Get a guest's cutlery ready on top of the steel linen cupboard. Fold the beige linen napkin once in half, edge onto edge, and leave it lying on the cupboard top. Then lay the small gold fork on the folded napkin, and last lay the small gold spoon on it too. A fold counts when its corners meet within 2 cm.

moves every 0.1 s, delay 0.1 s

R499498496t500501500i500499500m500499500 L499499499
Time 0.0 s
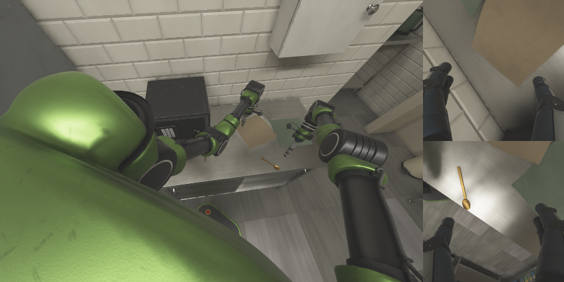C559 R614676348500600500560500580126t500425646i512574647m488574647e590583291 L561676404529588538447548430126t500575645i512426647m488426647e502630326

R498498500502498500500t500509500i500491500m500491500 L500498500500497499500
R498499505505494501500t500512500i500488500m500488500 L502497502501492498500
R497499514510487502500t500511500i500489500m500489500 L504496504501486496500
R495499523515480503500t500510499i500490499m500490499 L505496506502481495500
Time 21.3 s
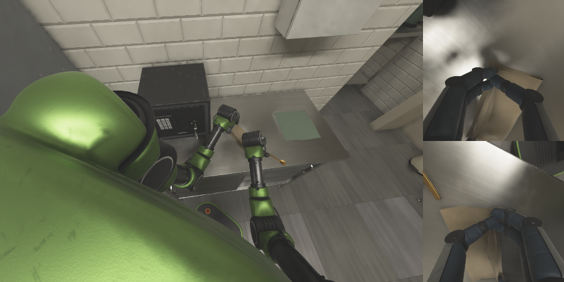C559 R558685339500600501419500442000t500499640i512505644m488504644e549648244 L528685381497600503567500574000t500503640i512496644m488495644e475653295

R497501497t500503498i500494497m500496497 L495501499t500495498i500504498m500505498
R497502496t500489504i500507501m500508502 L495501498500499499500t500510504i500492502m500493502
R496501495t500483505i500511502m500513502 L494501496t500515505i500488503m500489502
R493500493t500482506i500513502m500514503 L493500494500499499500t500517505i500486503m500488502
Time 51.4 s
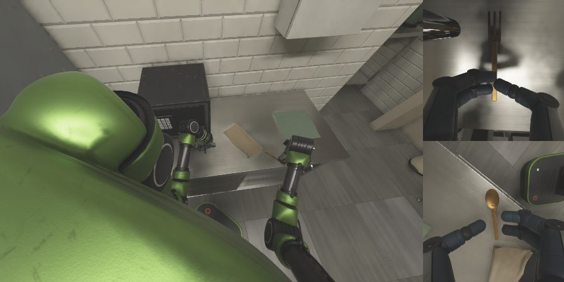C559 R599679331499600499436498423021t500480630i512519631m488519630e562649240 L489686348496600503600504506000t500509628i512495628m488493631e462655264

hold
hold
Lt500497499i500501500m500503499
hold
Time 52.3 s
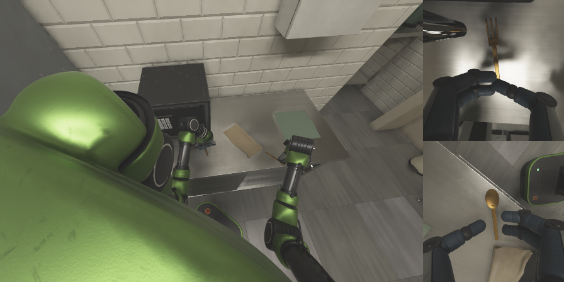C559 R599679331499600499436498423021t500480630i512519631m488519630e562649240 L490683348496600502600504509000t500508627i512494629m488495629e462655265

L505514497498485499500
L504515497
L502514498
L501513499
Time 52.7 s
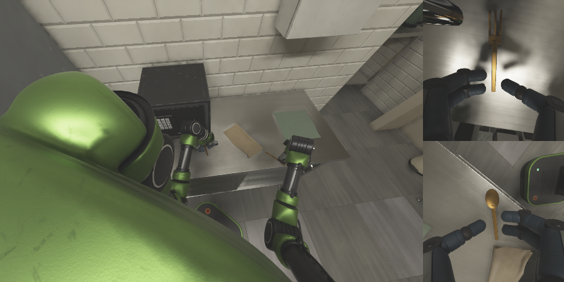C559 R599679331499600499436498423021t500480630i512519631m488519630e562649240 L492688347496600499597504523021t500520629i512482631m488482630e461654262

L500512499
L500512499
L499509499
hold
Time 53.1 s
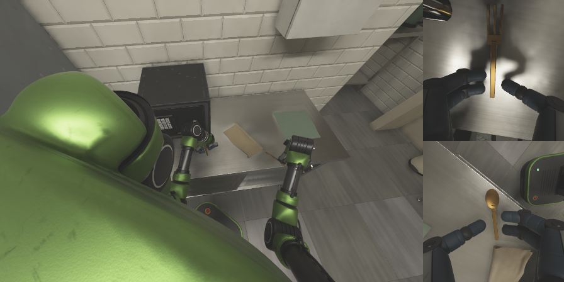C559 R599679331499600499436498423021t500480630i512519631m488519630e562649240 L492692347497600499597504523021t500520629i512482631m488481630e461654261

L499502499
hold
Lt500501501
hold
Lt500501502
hold
L499502499t500497501i500505499m500504500
Lt500496501i500505500m500505500
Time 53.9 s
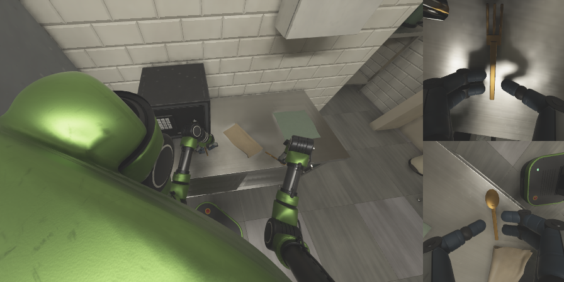C559 R599679331499600499436498423021t500480630i512519631m488519630e562649240 L492692348497600499597503523020t500519629i512482631m488482630e461654261

Li500505500
Lt500496501i500505500m500505500
Lt500496501i500505500m500505500
Lt500496501i500505500m500505500
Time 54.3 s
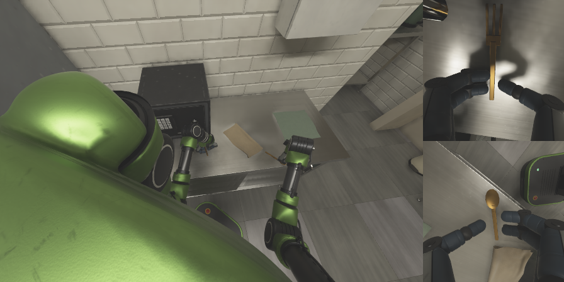C559 R599679331499600499436498423021t500480630i512519631m488519630e562649240 L492692348497600499597503523010t500514629i512488631m488487631e461654261

Lt500496501i500505500m500505500
Lt500496501i500505500m500505500
Lt500501501i500500499m500505500
Lt500500499i500502499m500500499
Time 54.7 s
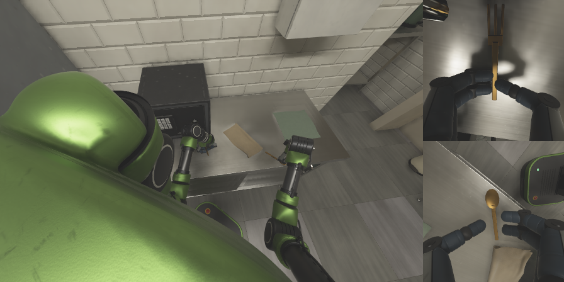C559 R599679331499600499436498423021t500480630i512519631m488519630e562649240 L492692348497600499597503524001t500510629i512491632m488493631e461654261

Lt500498499i500503498m500501499
Lt500497499
Lm500501499
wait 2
L501501497t500498499
L502500496
L504500493
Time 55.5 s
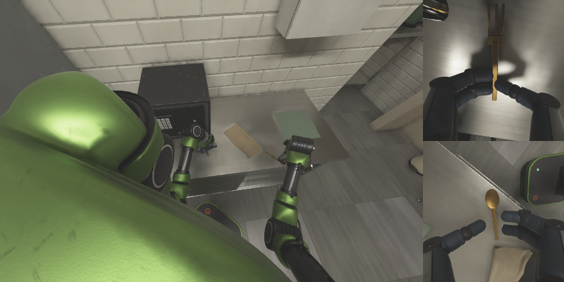C559 R599679331499600499436498423021t500480630i512519631m488519630e562649240 L492692348497600499597503524001t500510628i512491631m488493630e461654261

L506500490
L509500487
L510501486
L511501485
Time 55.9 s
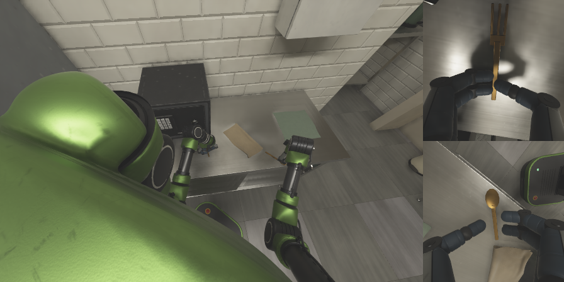C559 R599679331499600499436498423021t500480630i512519631m488519630e562649240 L494692345497600499597504523000t500509628i512492630m488493630e460654259

L510501486
L509501487
L508500490
L505499493
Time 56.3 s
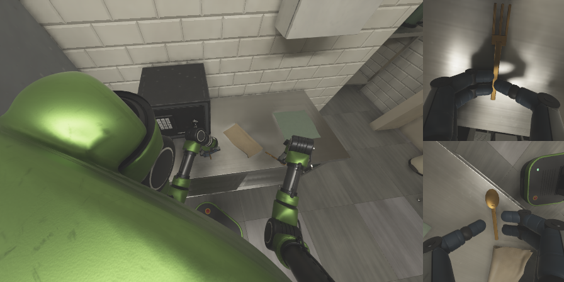C559 R599679331499600499436498423021t500480630i512519631m488519630e562649240 L497692341496600499597504524000t500509628i512492630m488492630e458653257

L503496496
L501493497
L500490498i500502499
L499489499t500498499
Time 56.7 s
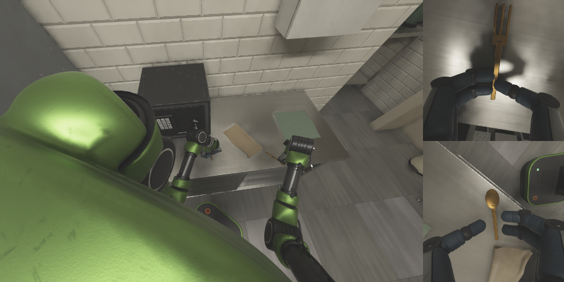C559 R599679331499600499436498423021t500480630i512519631m488519630e562649240 L498691340497600499597504523000t500509628i512493630m488493630e457653256

L499489499
L500491500m500501500
hold
hold
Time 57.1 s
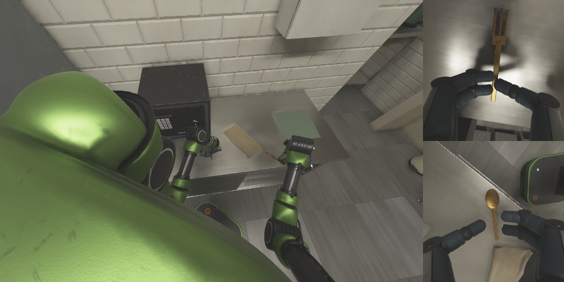C559 R599679331499600499436498423021t500480630i512519631m488519630e562649240 L498688340497600499597504523000t500509628i512494630m488493630e458653257

Lm500502499
Li500501500
hold
L499501499t500494496i500504498m500506497
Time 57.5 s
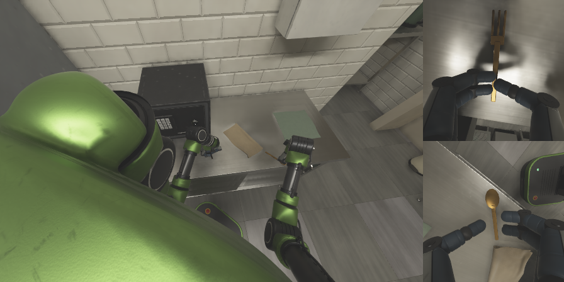C559 R599679331499600499436498423021t500480630i512519631m488519630e562649240 L498687340497600499597504523000t500509628i512495629m488492630e458653257

L499505499t500492495i500505497m500507496
L499509498t500491495i500505497m500508496
L500512498t500491495i500504498m500509495
L500510499t500496498i500501500m500505497
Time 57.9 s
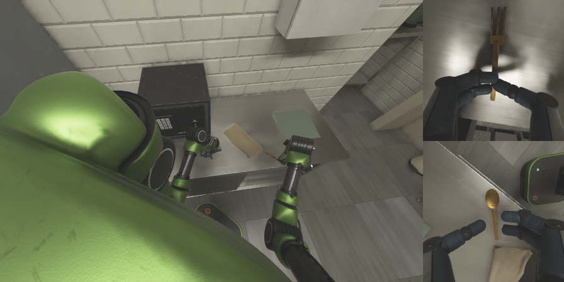C559 R599679331499600499436498423021t500480630i512519631m488519630e562649240 L498689340497600499597504523000t500507627i512498627m488491632e458653256

L500507499t500502501i500499501m500501499
Lt500503501i500497501m500500499
Lt500504500i500496500m500498499
Lt500505500i500495500m500496500
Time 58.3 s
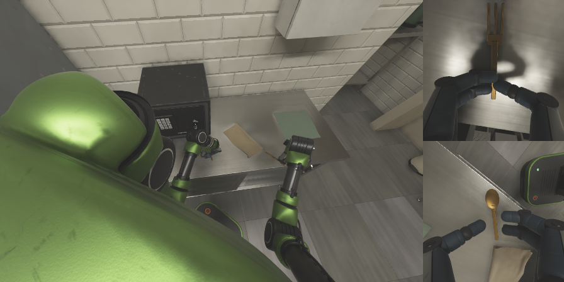C559 R599679331499600499436498423021t500480630i512519631m488519630e562649240 L498692340496600499597504523000t500509628i512497628m488491631e457653256

Lt500509501i500488501m500491500
Lt500509501i500488502m500491500
Lt500507501i500489502
hold
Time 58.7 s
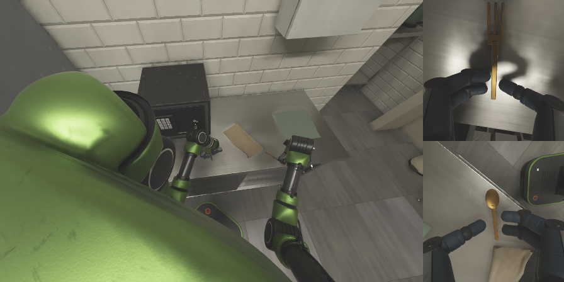C559 R599679331499600499436498423021t500480630i512519631m488519630e562649240 L498692340497600499597504523016t500517629i512486629m488483631e457653256

hold
L499498501t500501501
L498495505500499501500
L497494509
